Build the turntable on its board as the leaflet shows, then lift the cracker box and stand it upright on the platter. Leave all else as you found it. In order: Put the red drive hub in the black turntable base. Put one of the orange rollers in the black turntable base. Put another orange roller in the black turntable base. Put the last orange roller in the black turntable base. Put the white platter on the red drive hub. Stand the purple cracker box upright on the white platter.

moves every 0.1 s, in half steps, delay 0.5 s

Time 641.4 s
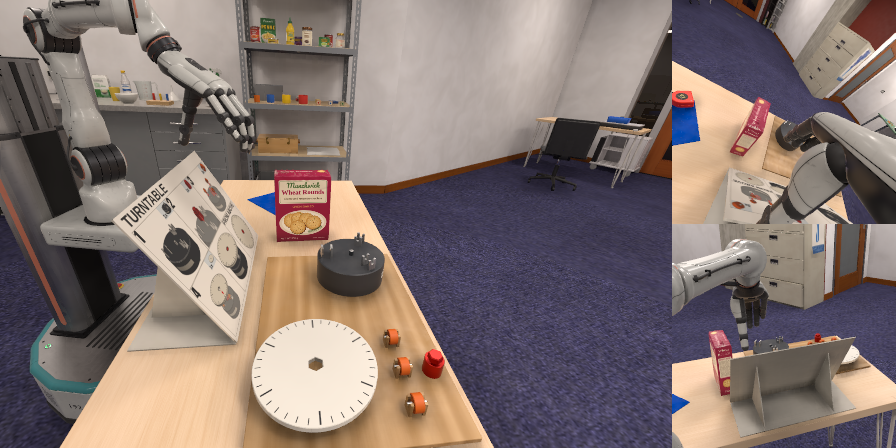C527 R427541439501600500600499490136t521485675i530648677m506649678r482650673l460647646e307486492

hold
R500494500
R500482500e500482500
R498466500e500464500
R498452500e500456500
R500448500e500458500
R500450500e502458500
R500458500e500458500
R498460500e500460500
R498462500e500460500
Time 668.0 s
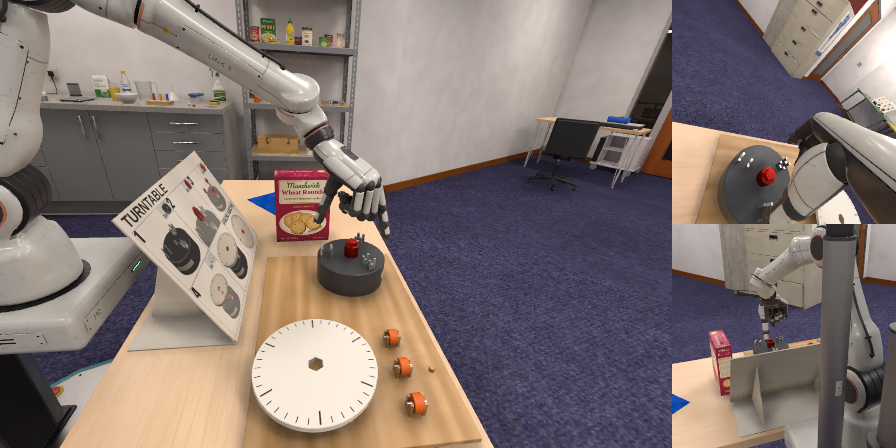C527 R512577407499600497593499464098t521485675i522647677m509562606r486557593l470555584e391473382

R513500457500522500500i500489500
R513498455500524498500t500510500i500488500
R513498453500524498500t500509500i500488500
R515498455498524500500t500510500i500488500
R515500455498524500500t500509500i500488500
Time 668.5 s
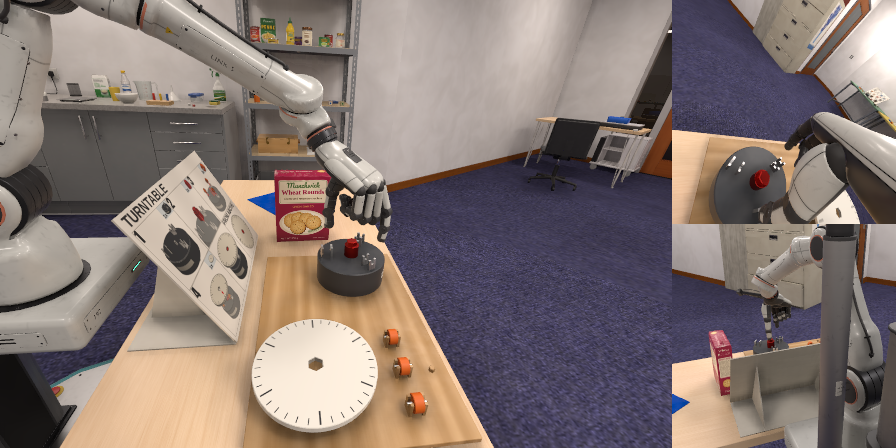C527 R514577402499600498590499456069t522505677i521628678m509562606r486557593l470555584e393473381

R515502453500524498500t500509500i500488500
R513500453500524498500t500510500i500494500
R513500451498524500500t500510500i500494500
R513500455498524500500t500501499i500496499
R513500457500524498500t500505498i501490498m500500497r500501498l500501498
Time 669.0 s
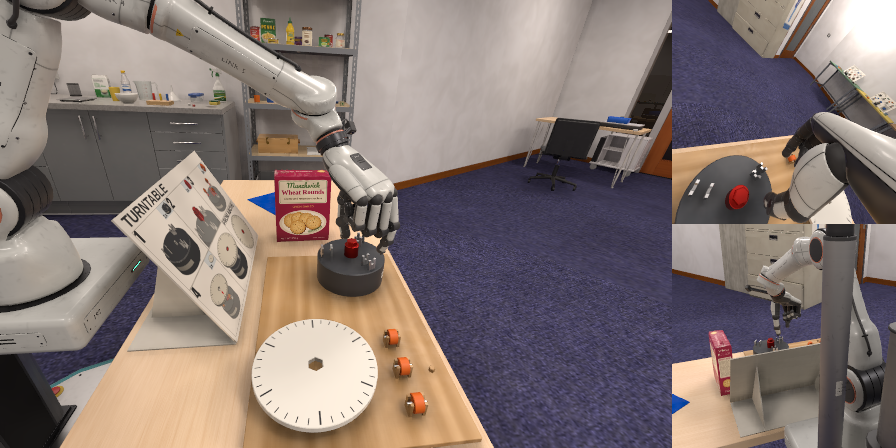C527 R518578390499600498577499437043t521521677i521609678m509562606r486557593l470555584e398475381

R513498457500524498500t500503500i500498500m500501500r499500500l500501500
R515498455500524500500t500504500i500498500m500500499
R515498455500524500500t500507499i500494499m500500497r500501497l500500498
R513500455500524500500t499501500i499501500m500500501r500500501l500499501
R513500457498524498500t500503500i500498500m500500501r501500500l500499500
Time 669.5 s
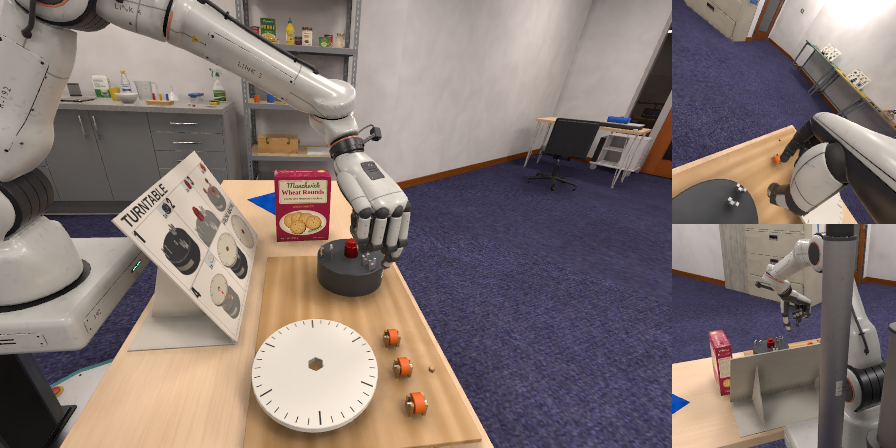C527 R522578378499600498561499420023t521534677i522597678m509562606r486557594l470555584e404479380

R513502459498522498500t500497501i499505501m500500503r500500502l501500502
R514508463500522500500r500500501
R512514465500520500500
R508524475500516500500
R505530486500512500500
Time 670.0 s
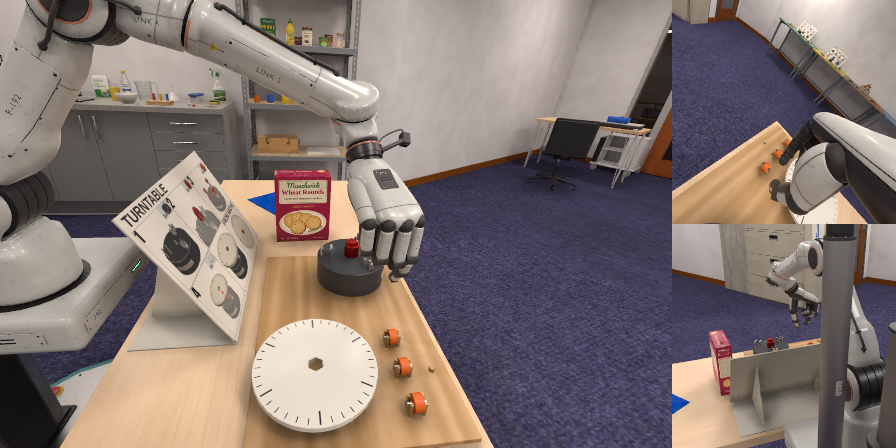C527 R527578366500600500540500409014t521541675i522590677m509562602r486557591l469556583e411483378

R501540492498510500500
R500546494498508498500
R498546498500506498500
R498542500500506500500
R496534500500506500500
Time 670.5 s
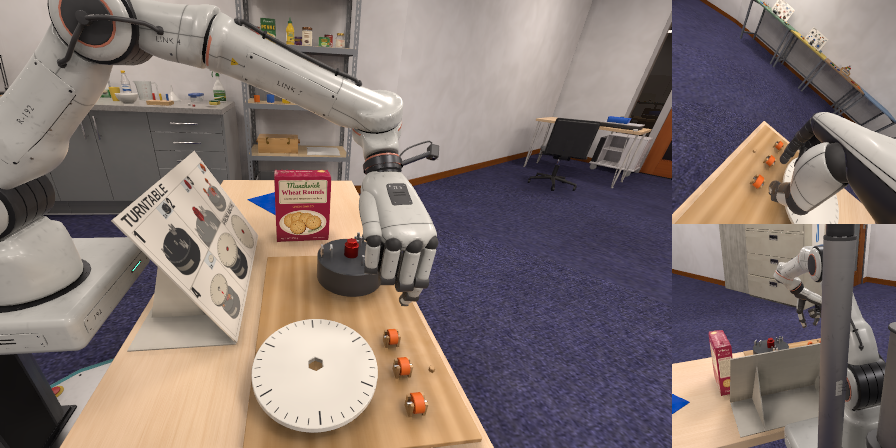C527 R530582357500600500522500402019t521538676i522595678m509562605r486557594l470556585e419490376

R498526500
R498516498
R498510498500502500500
hold
hold
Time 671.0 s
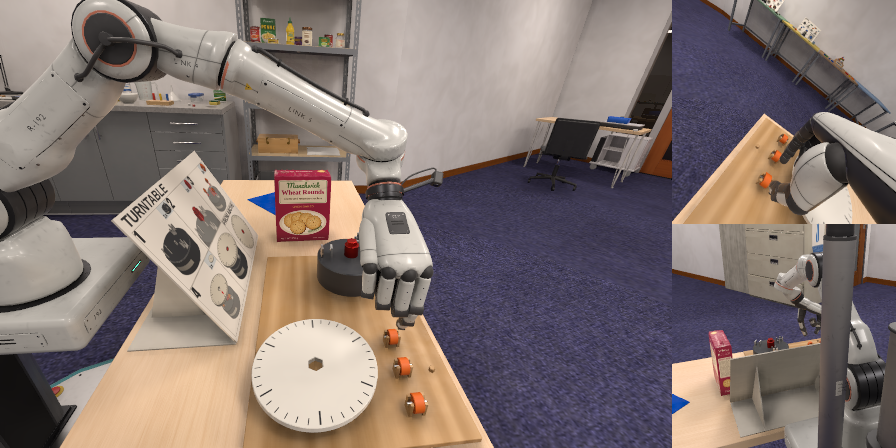C527 R531594355500600499514499401019t521538676i522595678m509562605r486557594l470556585e424495376

hold
R498500498
R498502498
R498508500
R500512500
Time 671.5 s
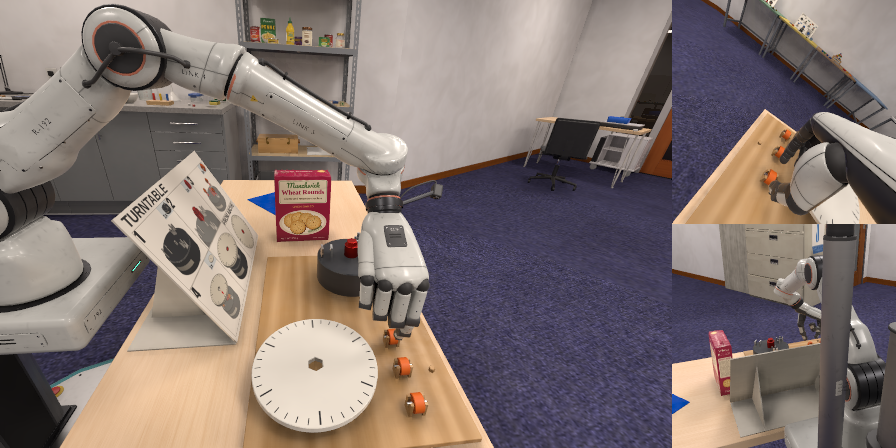C527 R531599355500600499512499401019t521538676i522595678m509562605r486557594l470556585e426497377

R500516500500498500500
R500518500
R498520502
R498520502
R498518500
R498514500
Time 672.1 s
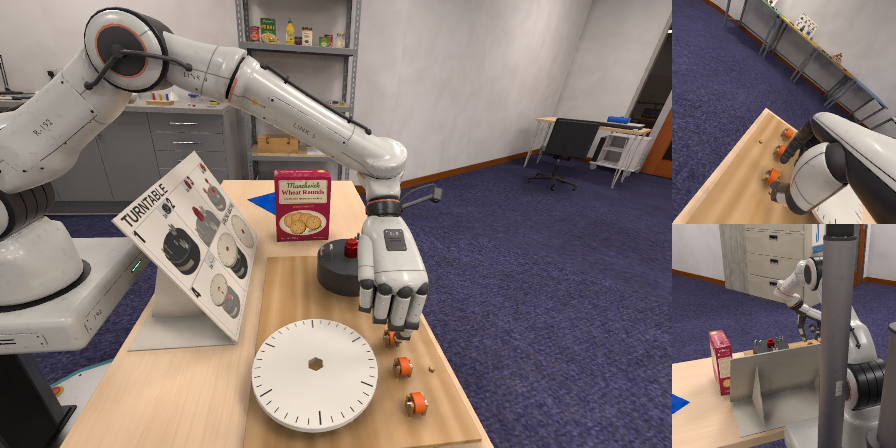C527 R531601355500600499512499401019t521538676i522595678m509562605r486557594l470556585e426498377

R498508500
R498502500
R498500498
hold
hold
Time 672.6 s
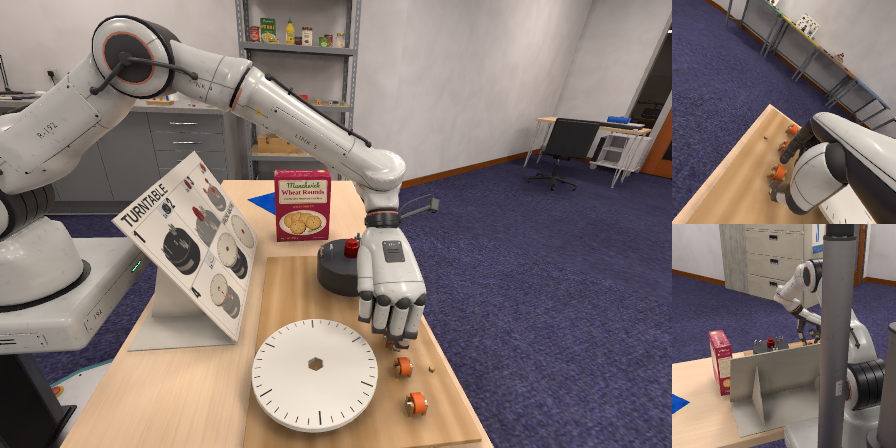C527 R531607356500600499513499401019t521538676i522595678m509562605r486557594l470556585e428500377

hold
Rt500505500i500496500
hold
Ri500495500
Rt500503500i500495500
Rt500503500i500495500
Rt500499500i500498500
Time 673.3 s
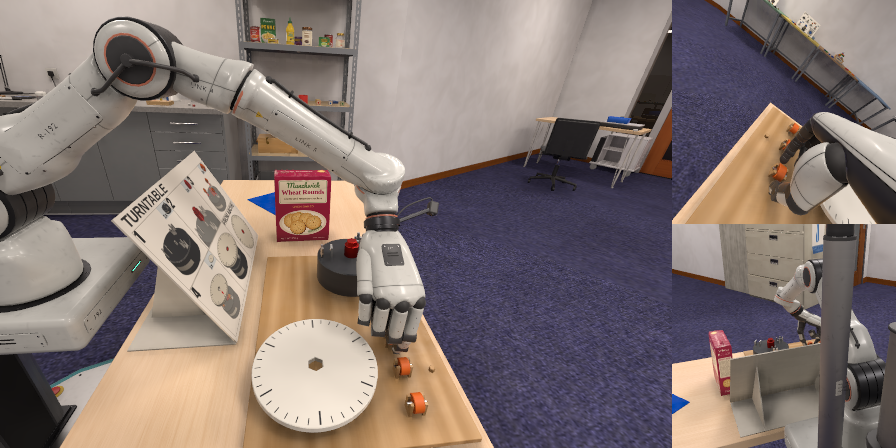C527 R531608356500600499513499401019t521538676i522595678m509562605r486557594l470556585e428500377

Rt500502499i500497499r500500499l500500499
Rt500506498i501493498m500500496r500501496l500500497
Rt501510497i501491497m500499495r500500496l501500496
R498498500t501509498r500500496l501501496
Rt501509498m500500495r500500496l501501496
Rm500500495r500500496
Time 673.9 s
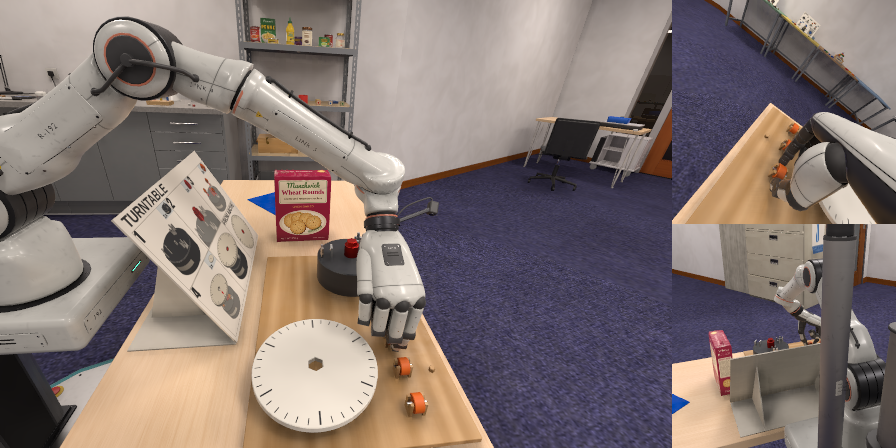C527 R531608356500600499513499401012t521542677i522589678m509562605r486557594l470556585e428500377

Ri501491498r500501496l500501497
Rm500500496r500501496l500501497
Rm500500496r499501496l500501497
hold
Rm500501496r499501497l500501497
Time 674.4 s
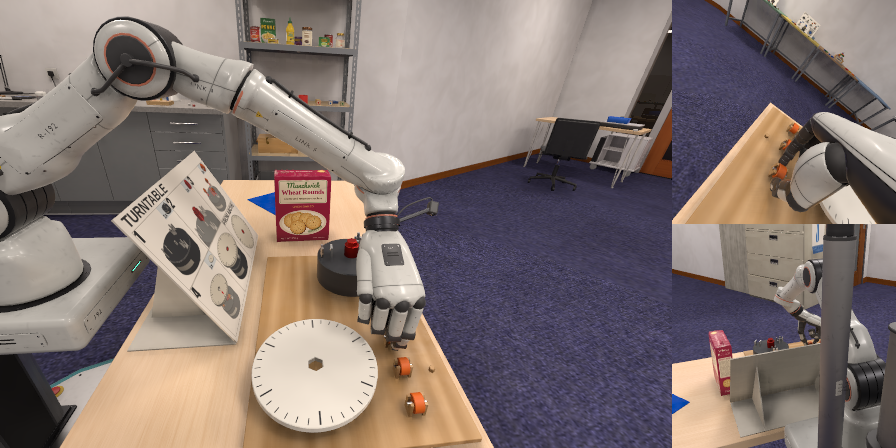C527 R531608356500600499513499401010t522544676i522588678m509562599r486557588l470557579e428500377

R498496500
R498492500
R498484500m500502498r500502499
R498474500
R498464500
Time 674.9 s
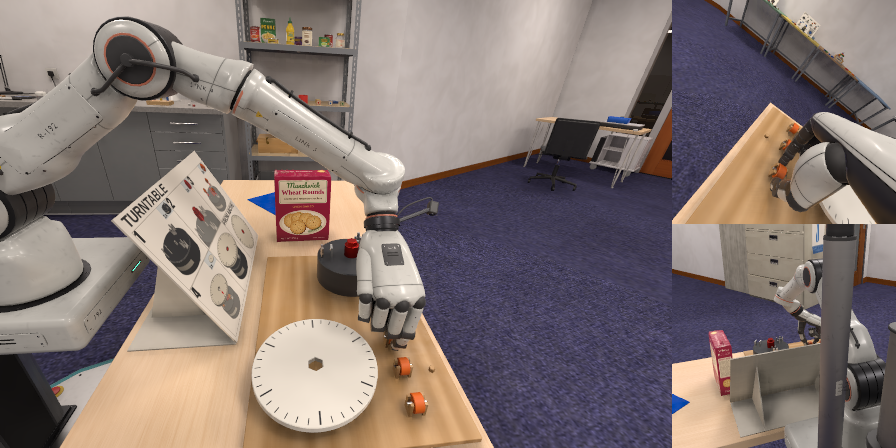C527 R531608356500600499513499401009t522544676i522588678m510562593r486558582l469558575e428500377

R498454498
R498446498
R500442498
R500440500
R500438500
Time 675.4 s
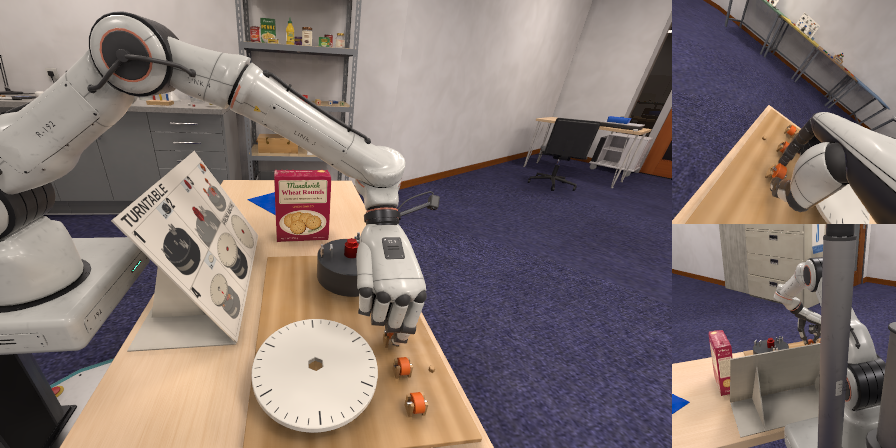C527 R531604356500600499513499401011t522544676i522588678m510564589r486560580l469559573e427499377

R498440502
R494444504
R489454513
R480466525
R472482538
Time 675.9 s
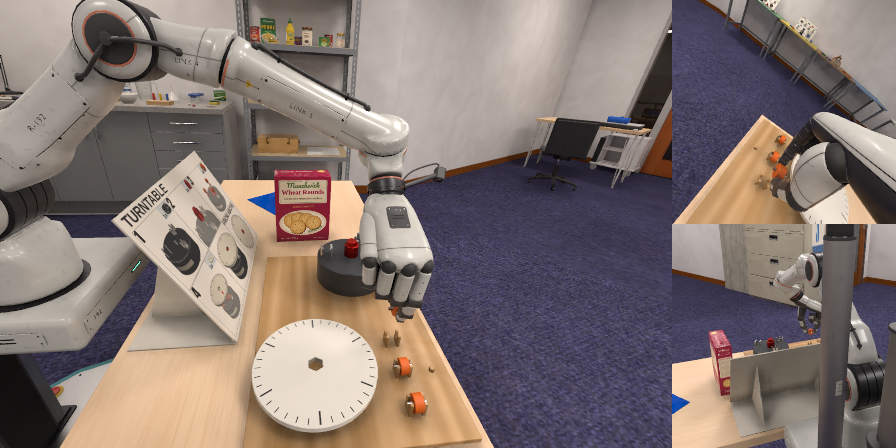C527 R531589356500600499513499401011t522544676i522588678m510564589r486560580l469559573e424494377

R469490546
R467496550
R465496550
R465496550
R465496550
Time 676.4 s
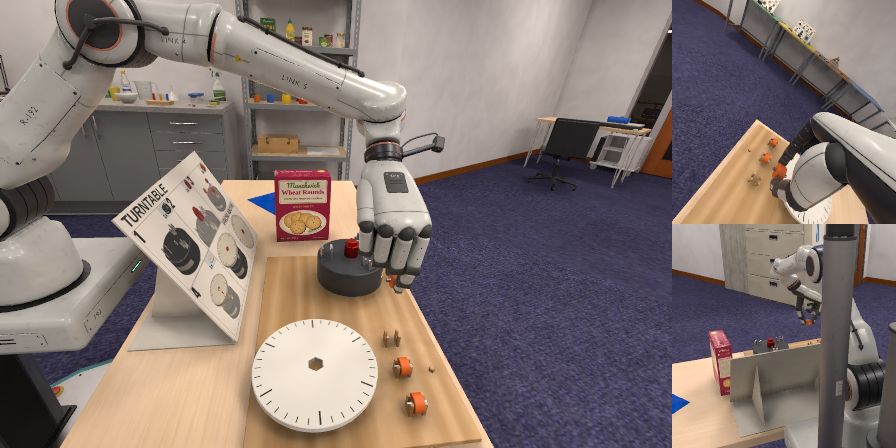C527 R528577360500600499513499401011t522544676i522588678m510564589r486560580l469559573e419490377

R465496550
R465496548
R465496546
R465494548
R463492551
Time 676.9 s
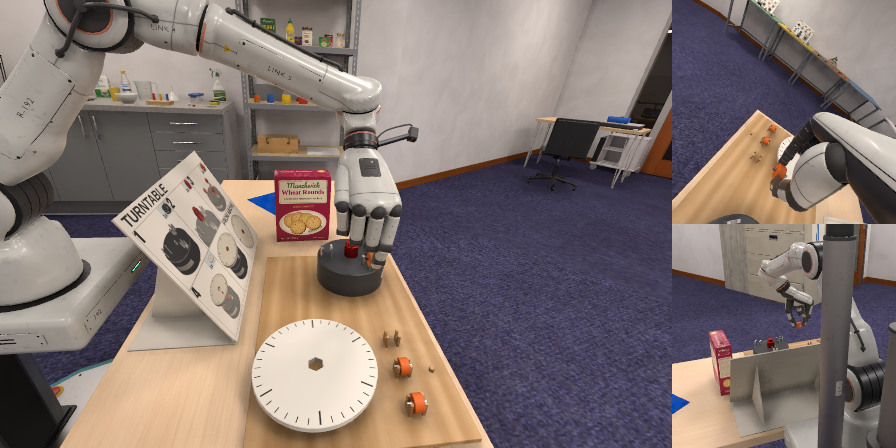C527 R519576374501600499513499401011t522544676i522588678m510564589r486560580l469559573e413485382

R463496553
R463498551
R465496548
R467498544
R469504542
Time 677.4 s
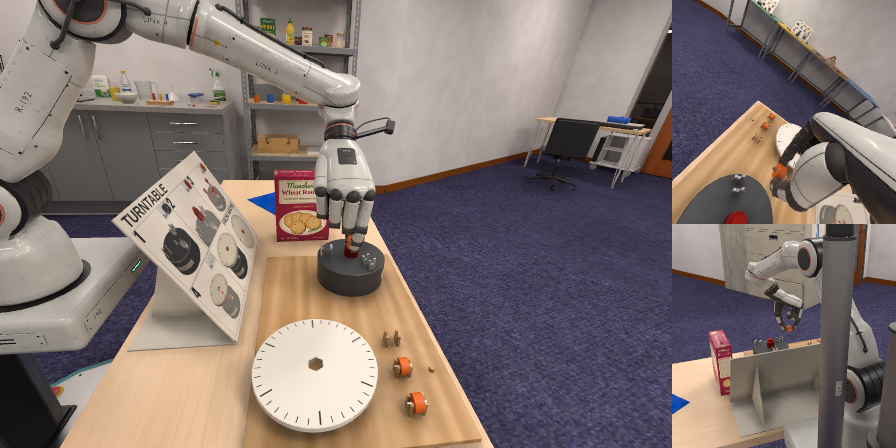C527 R510575388501600499513499401011t522544676i522588678m510564589r486560580l469559573e407482386

R476514532502500502500
R483528519
R492534507
R496532500
R498524498
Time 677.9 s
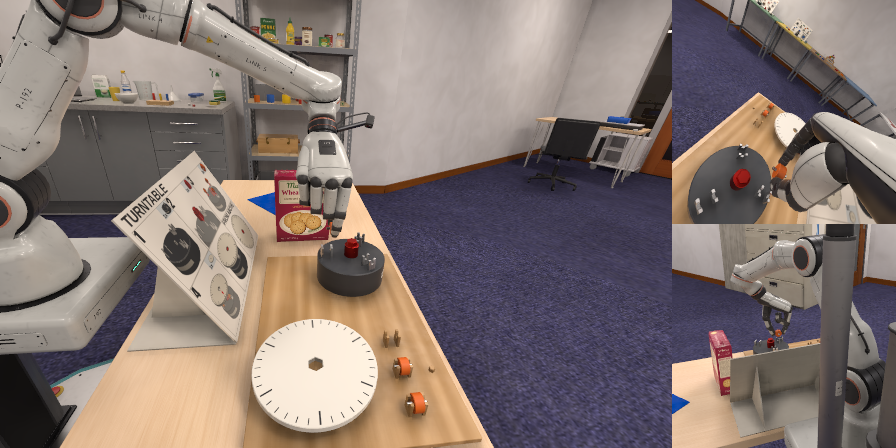C527 R501575402501600499513498401011t522544676i522588678m510564589r486560580l469559573e402480390

R498514498
R498506498
hold
hold
hold
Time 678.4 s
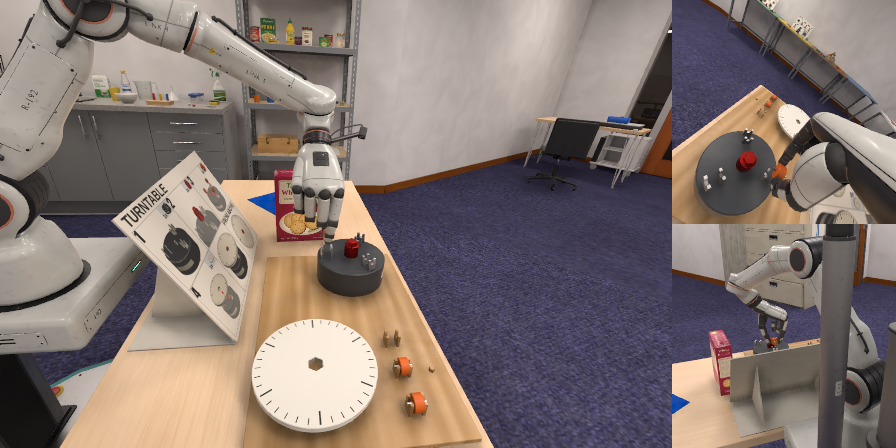C527 R498583406500600499513499401011t522544676i522588678m510564589r486560580l469559573e403481393

R500498498
R502502496
R502504496
R502504496
R500504498
R498504498
R498506498
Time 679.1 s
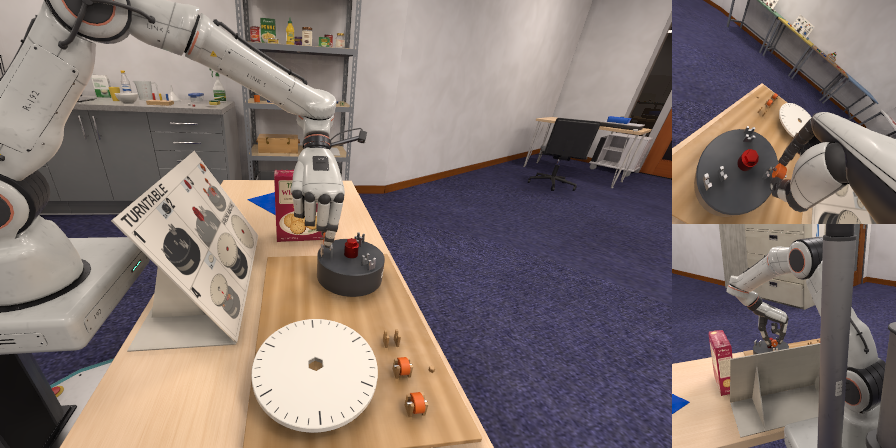C527 R498584406500600499513499401011t522544676i522588678m510564589r486560580l469559573e404481393

R498506498
R496508498
R498498498
hold
hold
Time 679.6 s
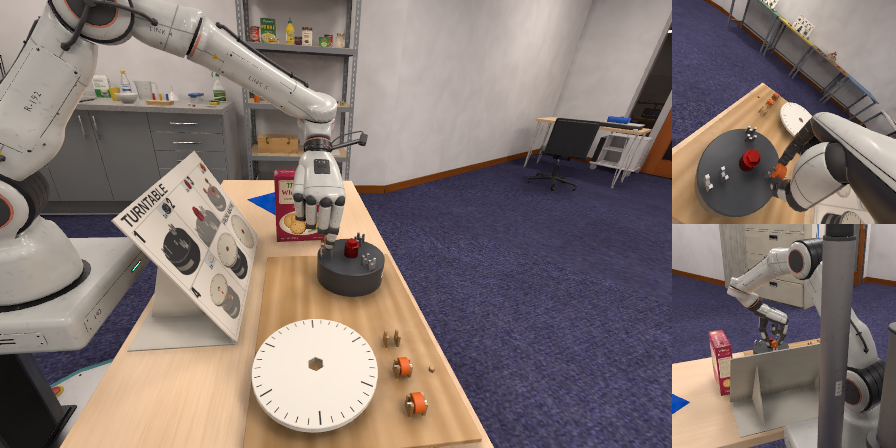C527 R498586405500600499513499401011t522544676i522588678m510564589r486560580l469559573e404482393

hold
hold
hold
hold
R498498498
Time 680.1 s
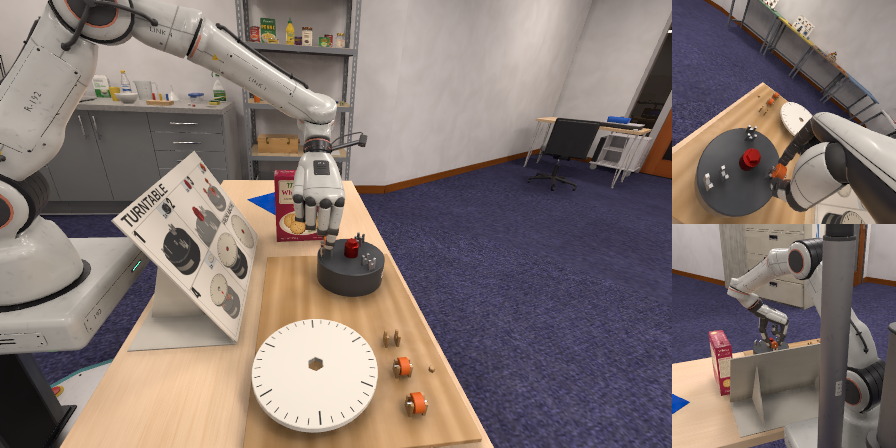C527 R498586405500600499513499401011t521544676i522588678m510564589r486560580l469559573e404482393

R496498498
hold
R498500498
hold
R498502498
R498502498
R500504498
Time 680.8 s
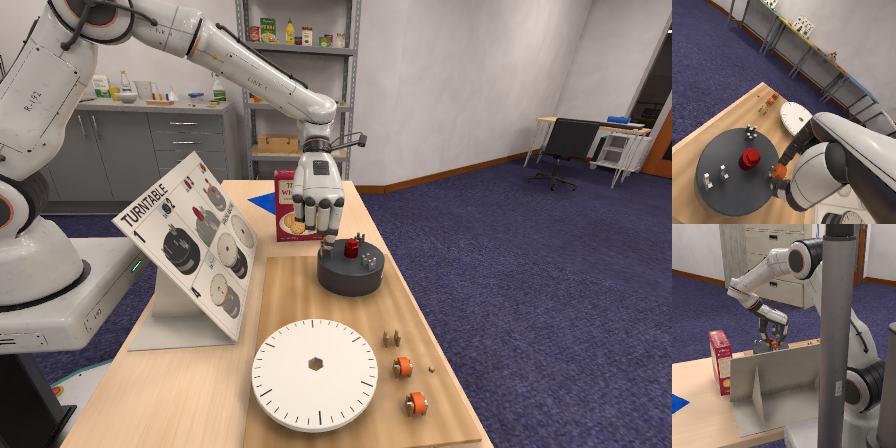C527 R498586405500600499513499401011t522544676i522588678m510564589r486560580l469559573e404482393

R500504498
R500504498
R498504498
R498506498
R498504498
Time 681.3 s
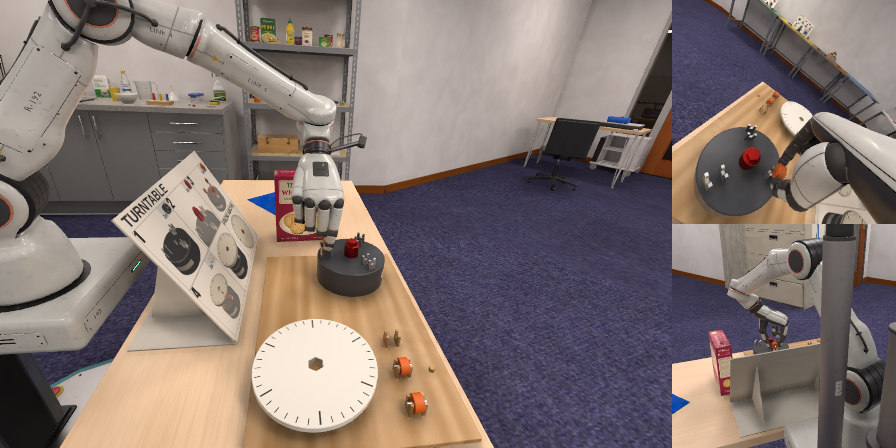C527 R498587405500600499513499401011t522544676i522588678m510564589r486560580l469559573e404482393

R498504498
R498504498
R498504498
R498504498
R500504498
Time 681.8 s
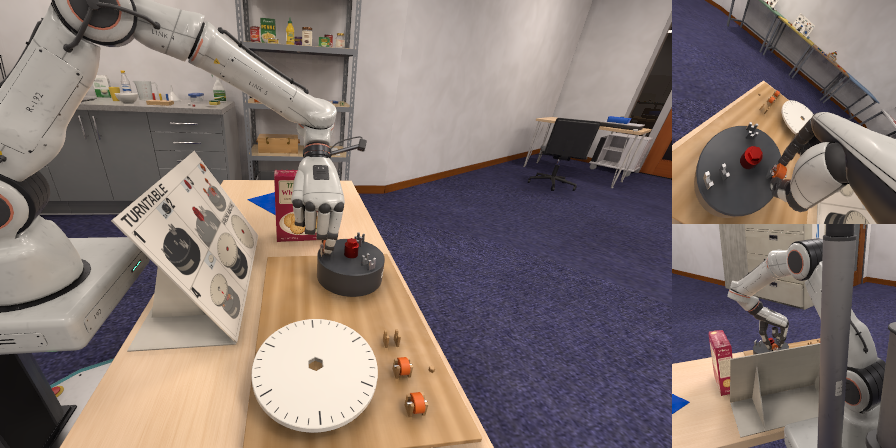C527 R498589405500600499513499401011t522544676i522588678m510564589r486560580l469559573e405483393

R500504498
hold
hold
R498500498t500506499i501494498r500501499
Rt500502500i500498500r500500499
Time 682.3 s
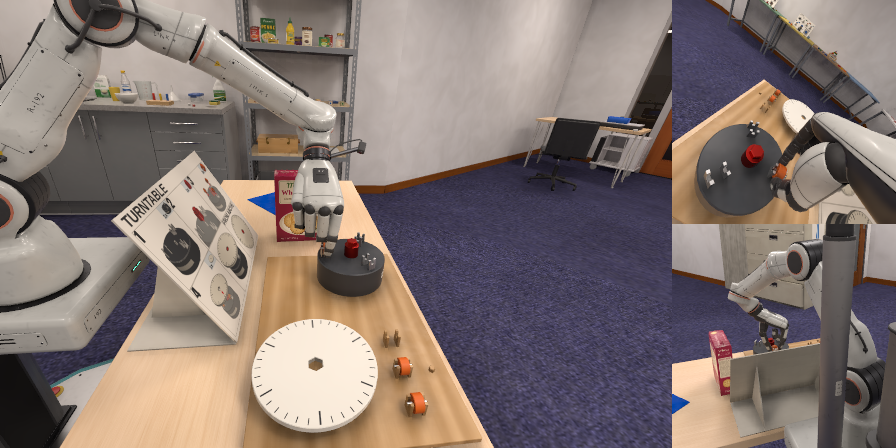C527 R498591405500600499513499401011t522544676i522587678m510564589r486560580l469559573e406483394

Rt500499500i500501500r500499500
Rt500499500i500502500r500499500
Rt500498500i500502500
Rt500498500i499502500r500501500
Rt500496500i499504500
Ri499505500m500499502r500500502l500499502
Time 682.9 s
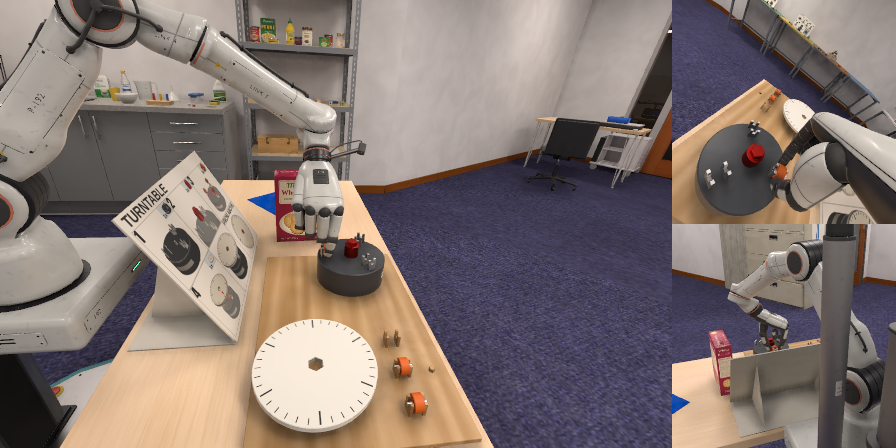C527 R498591405500600499513499401012t521543676i522588678m510564589r486561580l469559573e406483394

Rt500499500i500504500m500500503l501497504
Rm499499507r500498508l501498507
Rt500500501m499498512r500498506l501499505
Rt500499500l500499503
Rm500502505r499500503l500500502
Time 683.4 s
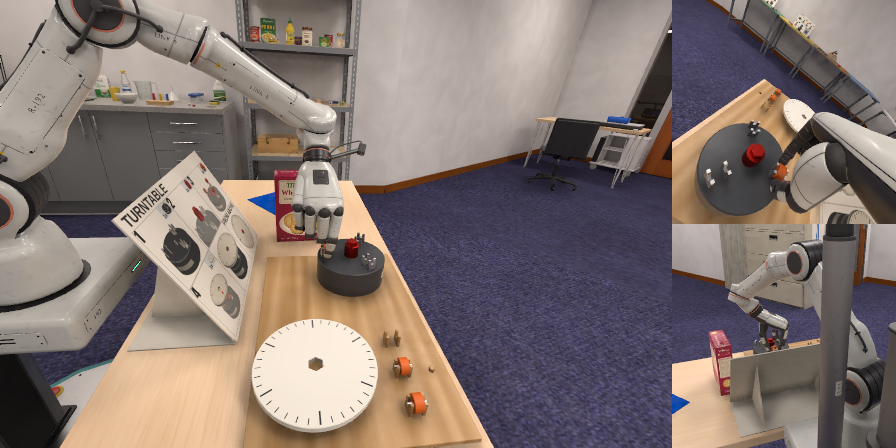C527 R498592405500600499513499401017t521540676i521591678m510564589r486560580l469559572e406483394

Rm500500503r499500503l500500504
Rm500500503l501500502
Rm500499504r500500503l501500502
R498492498r500500503l501500502
R498486498
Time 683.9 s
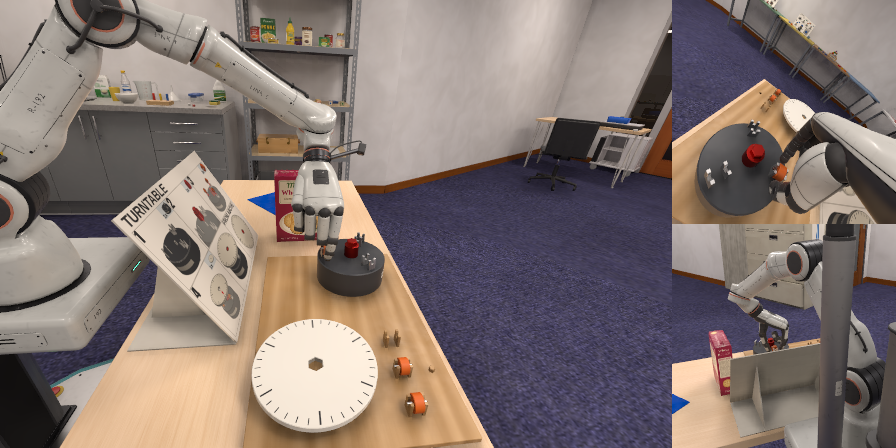C527 R498592405500600499513499401019t521538677i521596678m509561601r486558587l469556579e406483394

R498476498r500499502
R498468498
R498458498
R500452498
R503450492
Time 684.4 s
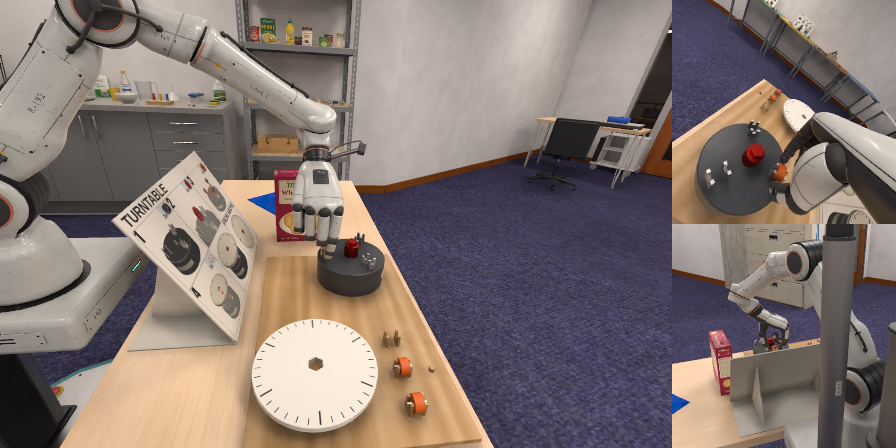C527 R498591405500600499513499401020t521537676i522596678m509562605r486558592l470556583e406483394

R509458479
R518474463
R523486452
R526496444
R526500442
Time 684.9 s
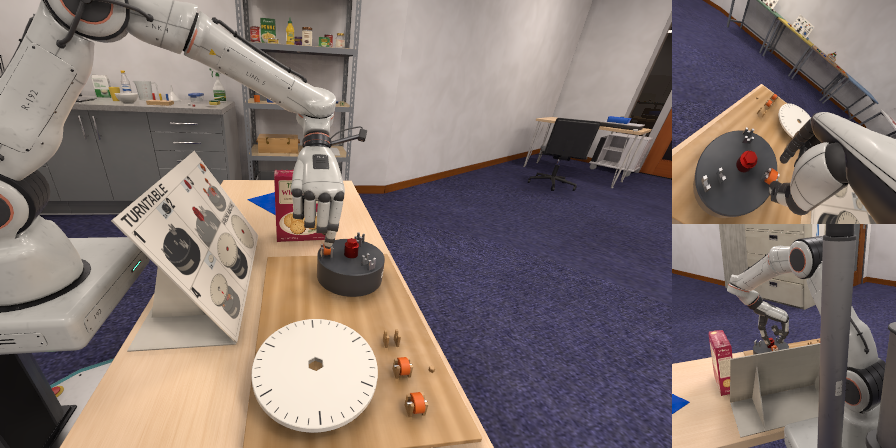C527 R498582405500600499513500401020t521537676i522596678m509562605r486557594l470556584e403481392

R526500442
R526498442
R526500444
R526500444
R528500444
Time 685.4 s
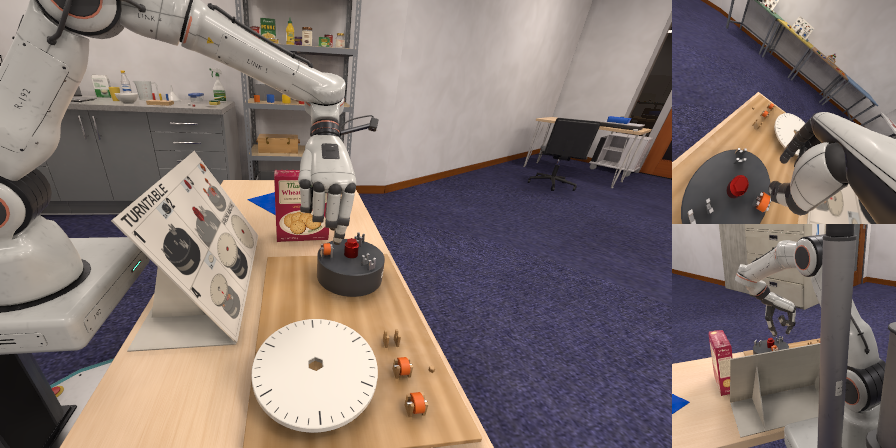C527 R503576395499600500513500401020t521537676i522596678m509562605r486557594l470556584e404480388

R528500442
R528502442
R530502444
R528500444
R528502444
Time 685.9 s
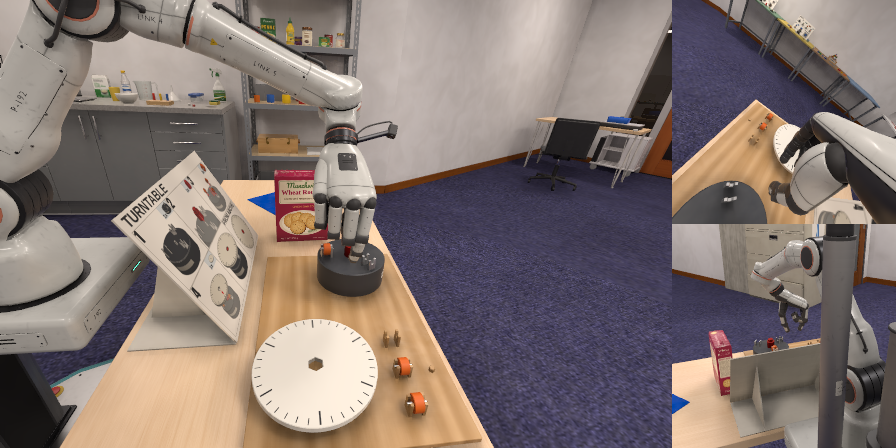C527 R511576380499600500513500401020t521537676i522596678m509562605r486557594l470556584e407481384

R528500442
R528500442
R526500442
R526500442
R526500446
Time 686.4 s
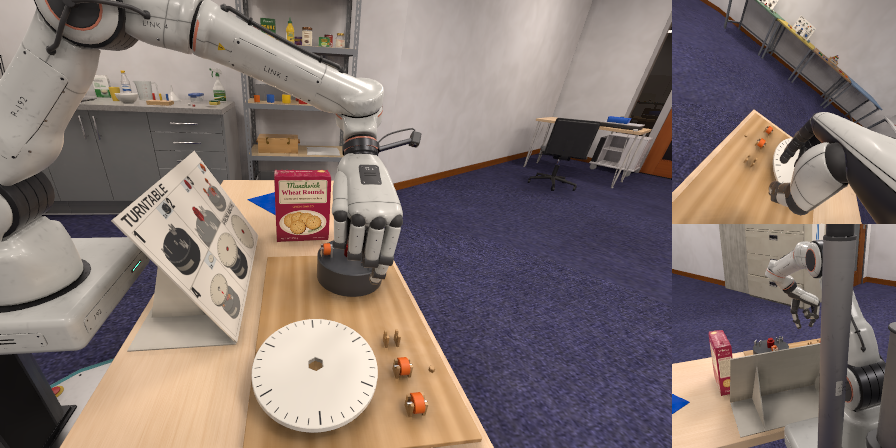C527 R520577364499600500513500401020t521537676i522596678m509562605r486557594l470556584e413485379

R527506450
R520520463
R512534473
R507550486
R502558496
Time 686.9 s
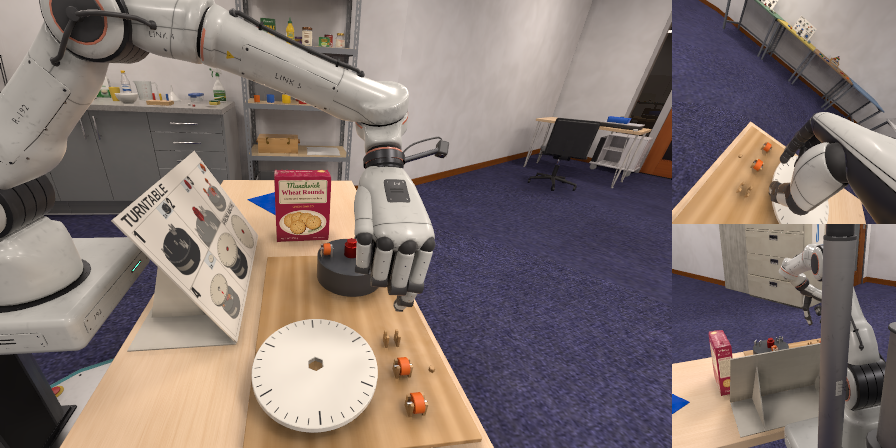C527 R528578349499600500513500401020t521537676i522596678m509562605r486557594l470556584e419489373

R498556498
R498546500
R498540500
R498532500
R498520498
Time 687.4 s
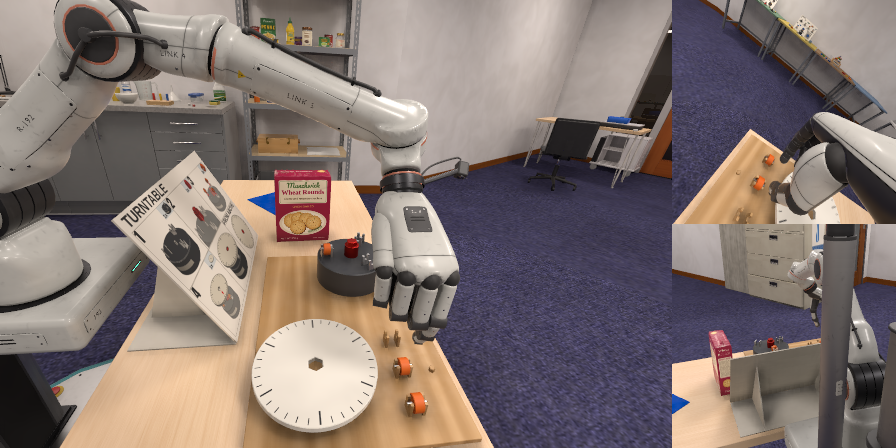C527 R533585339499600500513500401020t521537676i522596678m509562605r486557594l470556584e424494370

R496510498
R496502500
R498500500
hold
hold
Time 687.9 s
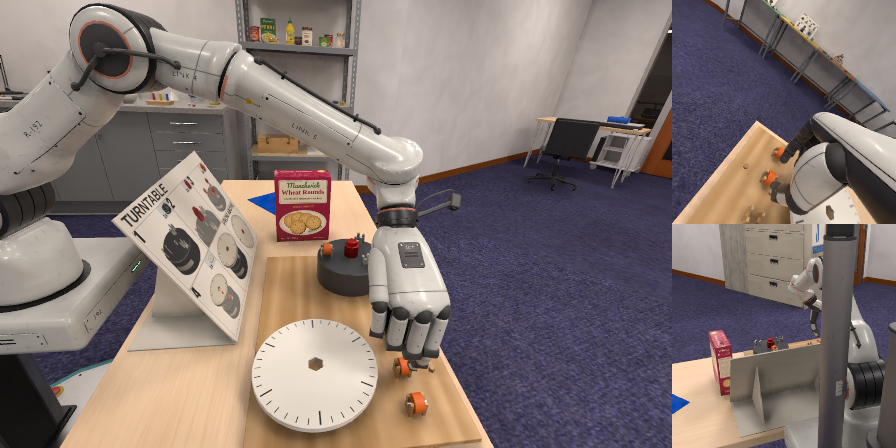C527 R533598339499600499513500401020t521537676i522596678m509562605r486557594l470556584e427498370

R498498500
R498500500
R498506500
R498510500
R498514500
R500516500
R498518502
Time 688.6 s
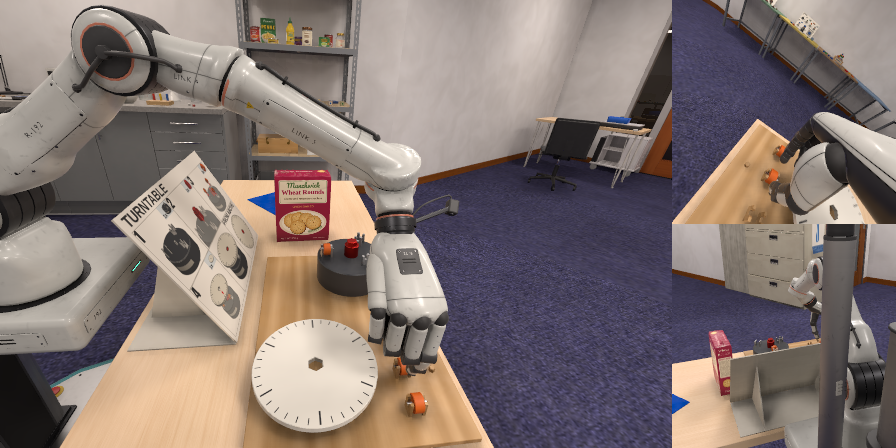C527 R533600339500600499513499401020t521537676i522596678m509562605r486557594l470556584e427498370

R498518502
R498516500
R498512500
R498506500
R498502500
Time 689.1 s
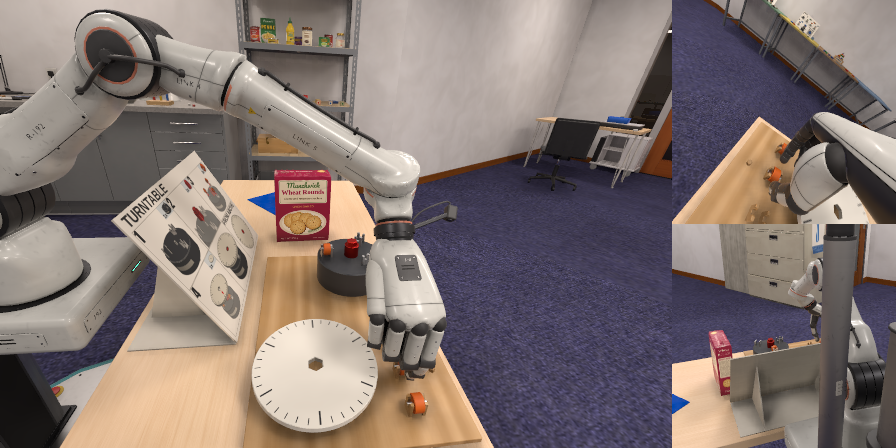C527 R533603339500600499513499401020t521537676i522596678m509562605r486557594l470556584e428499370

R498500500
hold
hold
Rt500502500i500496500
Rt500504500i500494500
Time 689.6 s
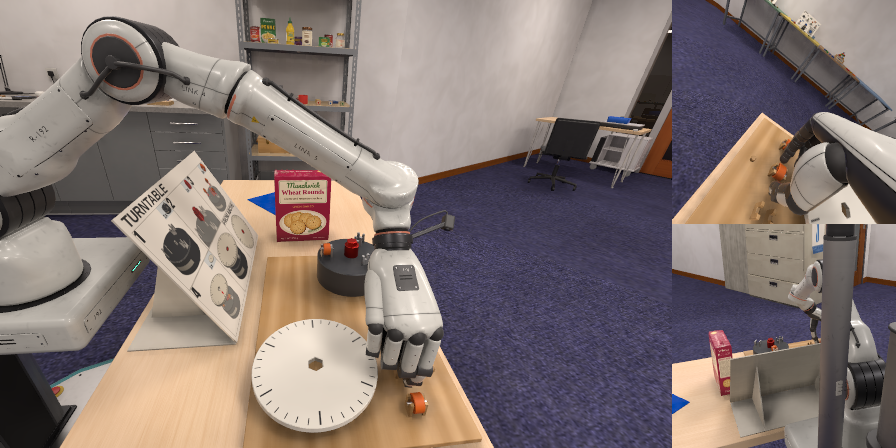C527 R533608340500600499513499401020t521537676i522596678m509562605r486557594l470556584e430501370

Rt500504500i500494500
Rt500504500i500494500
Rt500504500i500494500
Ri500498499
Rt500499500i501496499
Rt500503499i501493498m500500498r500500498l500500499
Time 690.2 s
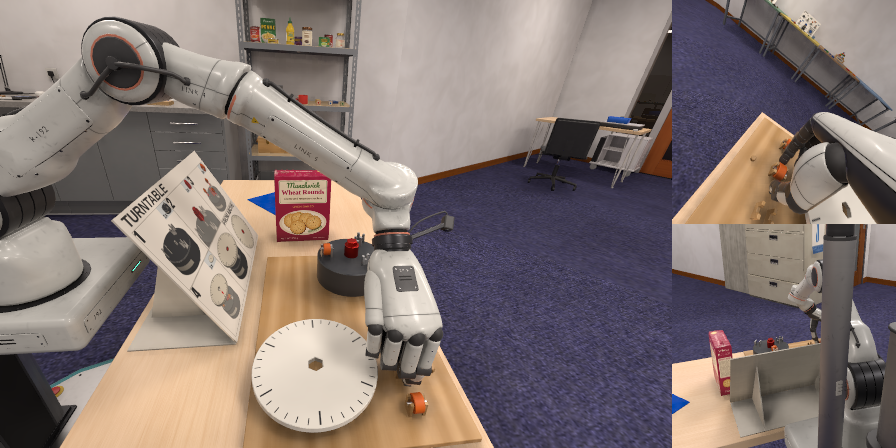C527 R533608340500600499513499401015t521540676i522592678m509562605r486557594l470556584e430501370

Rt501507498i502489497m500499495r500500496l500500496
Rt501510498i502488497r500500496l501501496
Rm500500495r500500496l501501496
Ri501489497m500500495r500500496l501501497
Rr500501496l501501497
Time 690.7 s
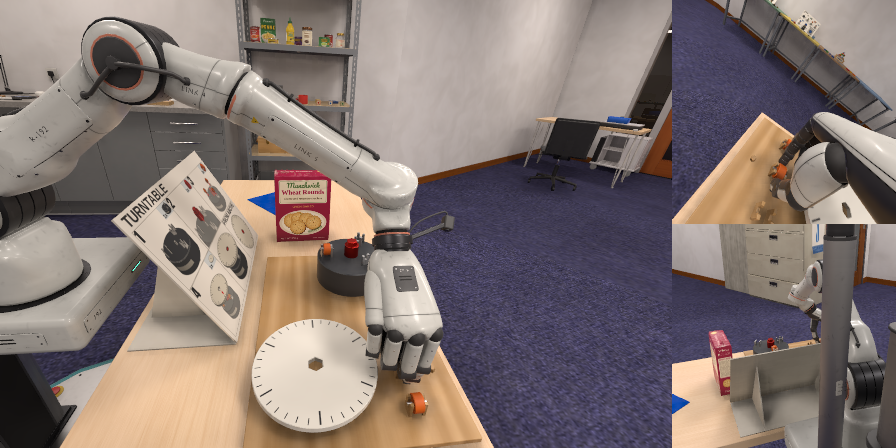C527 R533608340500600499513499401012t521542677i522589678m509562606r486557594l470556584e430501370

Rm500500496r500501496l500501497
Rm500500496r500501496l500501497
hold
Rm500500496r500501496l500501497
hold
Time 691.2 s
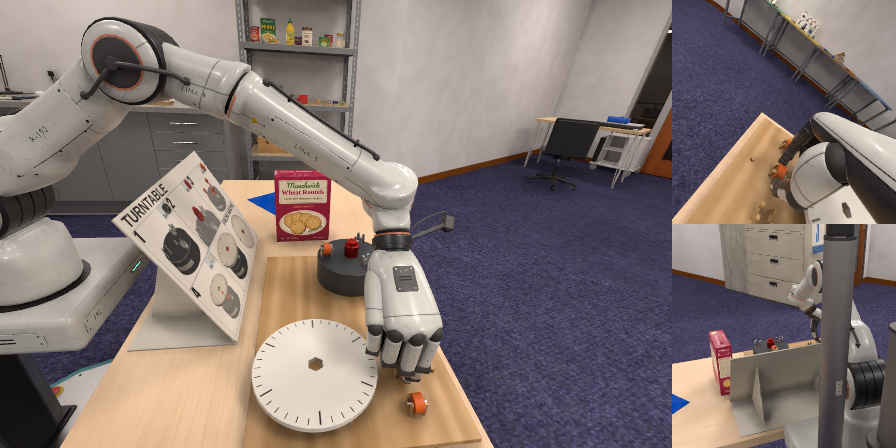C527 R533608340500600499513499401010t522544676i522587678m509562598r486557588l470557579e430501370

R498494500m500501497r500501497l500501497
R500488500m500501497r499502498
R500478500
R498468500
R498456500498500500500
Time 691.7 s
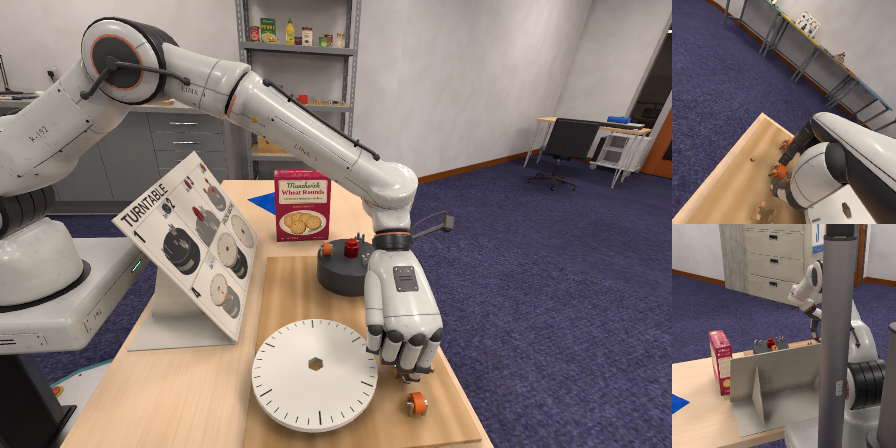C527 R533608340500600499513499401010t521544676i522587678m510562592r486558582l469559574e430501370

R498450500
R498444500500498500500
R498440500500496500500
R498438500500492500500
R498436502500488500500
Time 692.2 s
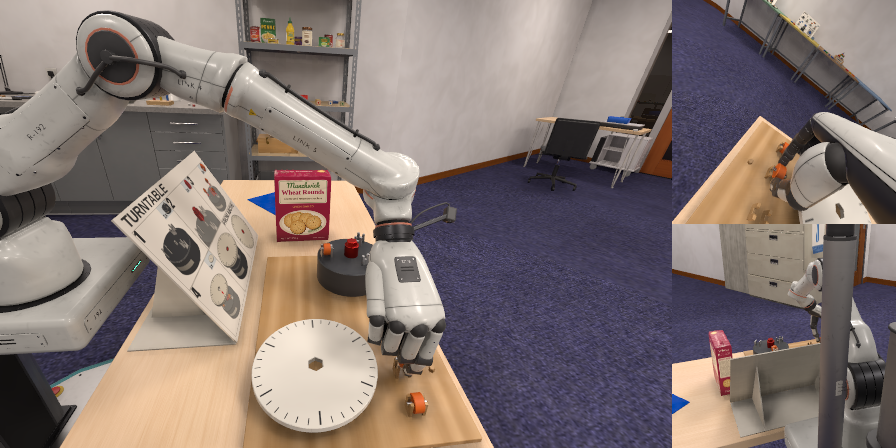C527 R533603340500600499513499401010t521543677i522587678m510563589r486560579l469560572e428499370

R496440504500486500500
R495448510500486500500
R494464526500484500500
R493476543500482500500
R490488555500480500500
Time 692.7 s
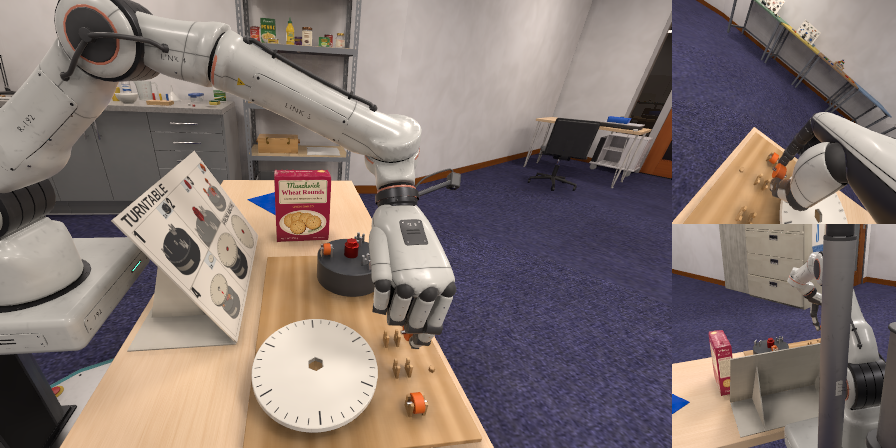C527 R533587340500600499517499402010t521543677i522587678m510563589r486560579l469560572e424494370

R488494559500480500500
R488496561502480500500
R488496561502480500500
R488494561500480500500
R486496561500480500500
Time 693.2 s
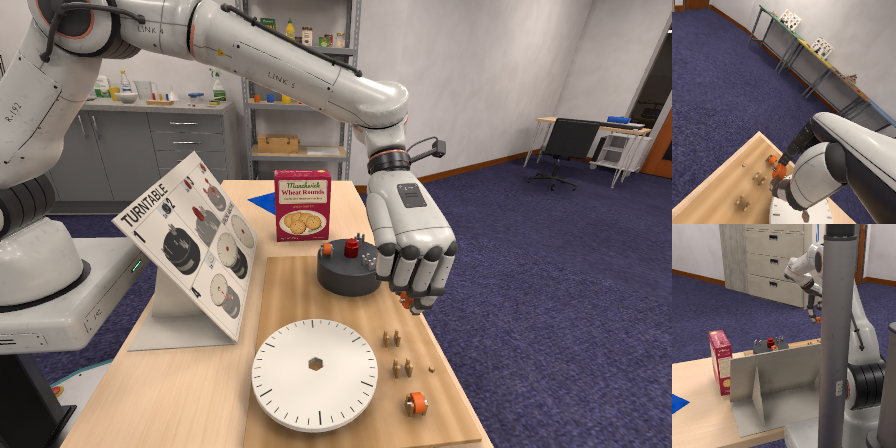C527 R532577347500600498532498405010t521543677i522587678m510563589r486560579l469560572e417487371

R486496563502480500500
R486498561502482500500
R488496561502482500500
R488496561502480500500
R488494561500480500500
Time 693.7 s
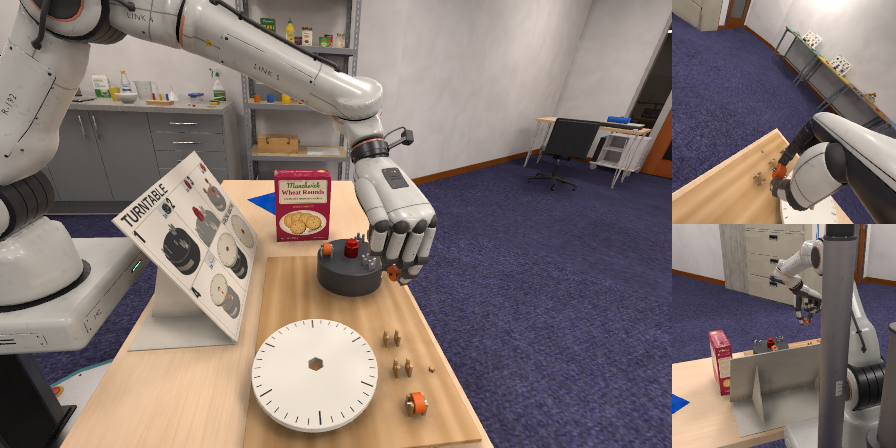C527 R529576364500600498550498413010t521543677i522587678m510563589r486560579l469560572e410482376

R488494563500480500500
R488496561502480500500
R488498559502480500500
R488498561502480500500
R486498561502480500500
